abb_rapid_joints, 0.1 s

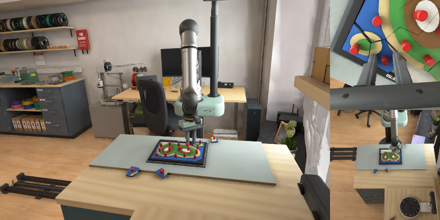R joints -6 37 0 121 0 22 -29, 463 46 43, 0 0 -100, 58 -81 0, 25. Torso joints 593. Base. Camera 1441 170 544, -92 -24 -31, -23 97 -6
MoveAbsJ [-6.2,36.6,0.0,121.4,-0.2,22.2,-29.4], vmax, fine, tool0;
g_MoveTo 24.6;
Set_torso [593.3];
Set_base [0.0,0.0,0.0];

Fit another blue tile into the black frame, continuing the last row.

MoveAbsJ [-6.1,35.2,0.1,121.5,-0.2,23.6,-29.4], vmax, fine, tool0;
Set_base [0.0,-0.1,0.0];
